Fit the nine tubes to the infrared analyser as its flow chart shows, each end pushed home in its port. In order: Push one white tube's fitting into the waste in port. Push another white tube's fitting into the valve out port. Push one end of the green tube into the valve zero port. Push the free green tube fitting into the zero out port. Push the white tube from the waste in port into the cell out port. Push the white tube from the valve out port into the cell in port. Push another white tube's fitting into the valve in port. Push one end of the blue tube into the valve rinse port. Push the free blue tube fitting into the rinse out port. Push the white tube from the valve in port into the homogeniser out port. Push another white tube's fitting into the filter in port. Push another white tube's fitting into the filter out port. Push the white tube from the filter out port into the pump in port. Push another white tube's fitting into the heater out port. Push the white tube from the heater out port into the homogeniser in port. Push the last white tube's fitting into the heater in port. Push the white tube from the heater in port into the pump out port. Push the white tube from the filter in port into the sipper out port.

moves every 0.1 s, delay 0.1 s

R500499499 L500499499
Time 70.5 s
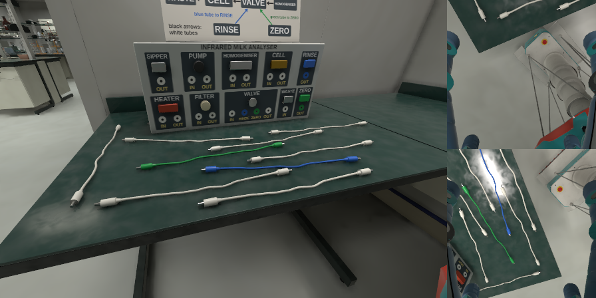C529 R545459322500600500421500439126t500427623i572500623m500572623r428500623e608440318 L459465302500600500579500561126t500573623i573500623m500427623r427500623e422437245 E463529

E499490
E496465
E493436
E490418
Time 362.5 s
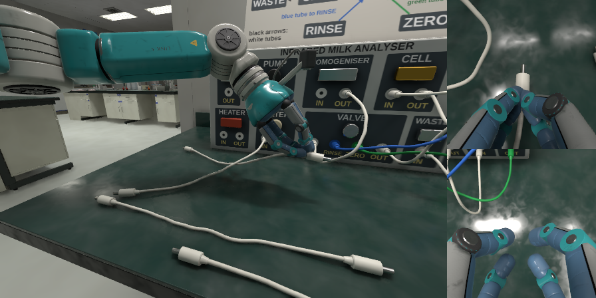C519 R618490284519582554549540423022t500482623i518500623m500518623r482500623e639451190 L535524325563571469515450415000t500503623i505500627m500490622r489500623e432489321 E519519

Lt500478483i462500468m500529477r530500476
Li462500467
hold
hold
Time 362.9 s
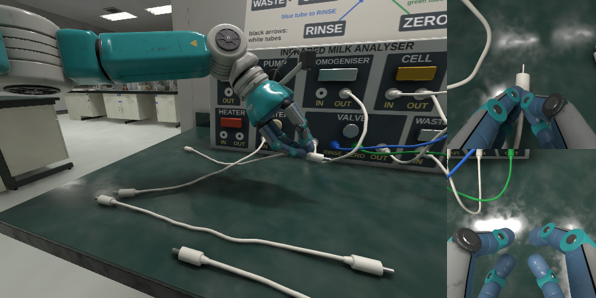C519 R618490284519582554549540423022t500482623i518500623m500518623r482500623e639451190 L535524325563571469515450415000t500502623i505500627m500490622r489500623e432489321 E519519

hold
hold
hold
hold
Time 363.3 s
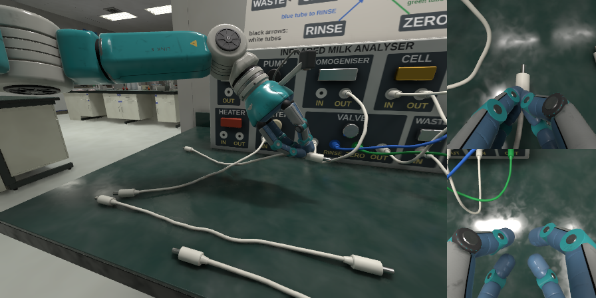C519 R618490284519582554549540423022t500482623i518500623m500518623r482500623e639451190 L535524325563571469515450415000t500502623i505500627m500490622r489500623e432490321 E519519

hold
L499497500500497499500
L499497501500493499500
L499497502500489499500
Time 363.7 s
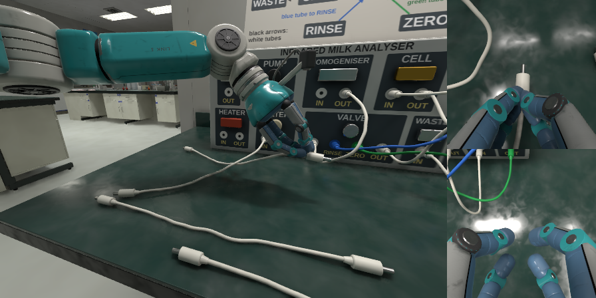C519 R618490284519582554549540423022t500482623i518500623m500518623r482500623e639451190 L535524325564571470516450415000t500502623i505500627m500490622r489500623e431490321 E519519

L499497503500486500500
L499497503500485499500
L499497504501484499500
L498497504500484499500
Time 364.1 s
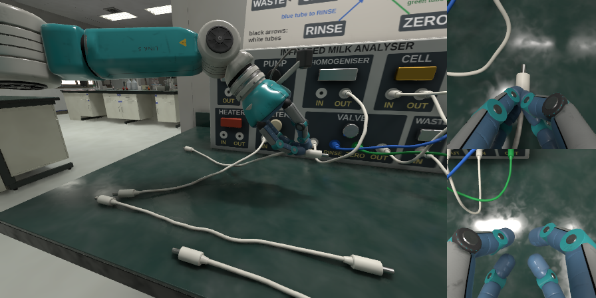C519 R618490284519582554549540423022t500482623i518500623m500518623r482500623e639451190 L535524327570570485534449421000t500502623i505500626m500490622r489500623e426487321 E519519

L499497504500485499500
L499497504500485499500
L499497505500485499500
L499498505500485499500
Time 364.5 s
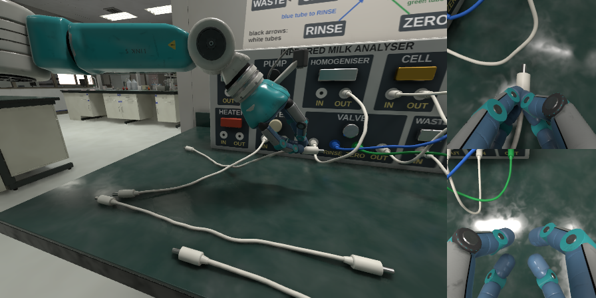C519 R618490284519582554549540423022t500482623i518500623m500518623r482500623e639451190 L535523329572569500549449429000t500502623i505500626m500491622r489500623e424485321 E519519

L500498505500485499500
L500498505500484499500r531500475
L500499505500484499500r527500478e504502500
L500499506501485499500t500475480i459500462m500528475r529500475
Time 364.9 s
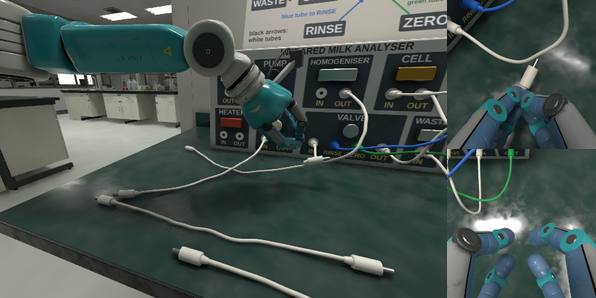C519 R618490284519582554549540423022t500482623i518500623m500518623r482500623e639451190 L535523332571568517563448443000t500503623i505500626m500494621r493500621e424486321 E519519

L499498507501485499500t500473477i456500456m500531471r532500470
L499499508500484499500t500471473i459500449m500533466r534500465
L500500508501484499500
L501501508501485499500
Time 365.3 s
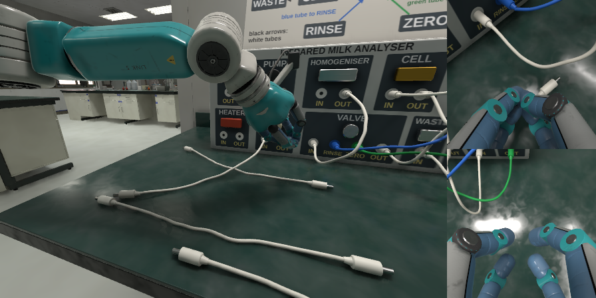C519 R618490284519582554549540423022t500482623i518500623m500518623r482500623e639451190 L534523336566567534574447458000t500502623i505500626m500494620r493500621e427488321 E519519

L501501508501485499500i459500451
L501501509501485499500t500472474r534500466
L501501510501484499500
L501502510501484499500
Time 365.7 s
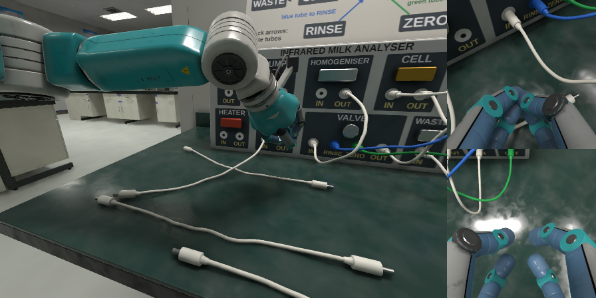C519 R618490284519582554549540423022t500482623i518500623m500518623r482500623e639451190 L535525341558565549581447476000t500502622i505500625m500494620r494500621e432492320 E519519

L502503510501485500500
L502503510500485500500
L502502510501485499500
L502503511501485499500
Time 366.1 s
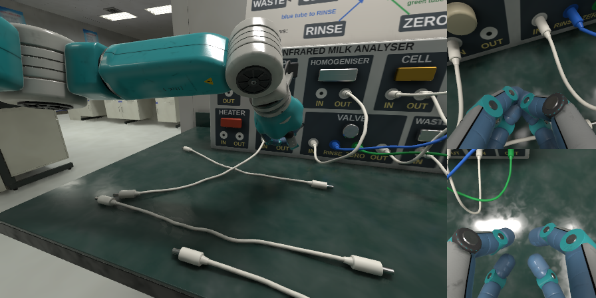C519 R618490284519582554549540423022t500482623i518500623m500518623r482500623e639451190 L535527347543564563584446498000t500502622i505500625m500494620r494500621e441496319 E519519

L502505512500485500500e520501497
L502507514500484500500e521495498
L502506515501485500500e521491499
L503505515501489500500e517488499
